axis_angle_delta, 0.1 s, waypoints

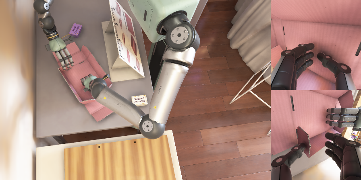R 489 -97 80, -3 71 -70, -19 68 70, 46, tips 0 -33 145, 23 30 147, 0 30 147, -23 31 147. L 418 40 23, 7 -50 -86, -11 85 -51, 6, tips 0 12 143, 23 -13 147, 0 -12 146, -23 -13 146. Base. Camera 534 605 1285, -24 -31 -92, -89 45 8

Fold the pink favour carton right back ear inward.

right position: 0.4 3.7 -0.2; rotation: -0.16 0.92 -0.36 2.8; gripper: 4.4; thumb: 0.0 0.2 0.0; index: 0.0 0.0 0.0; middle: 0.0 0.0 0.0; ring: 0.0 0.0 0.0
left position: -0.2 0.5 -0.8; rotation: 0.93 0.35 0.12 0.6; gripper: 3.1; thumb: 0.0 2.5 0.6; index: 0.0 0.0 0.0; middle: 0.0 0.0 0.0; ring: 0.0 0.0 0.0
base: 0.0 0.0 0.0
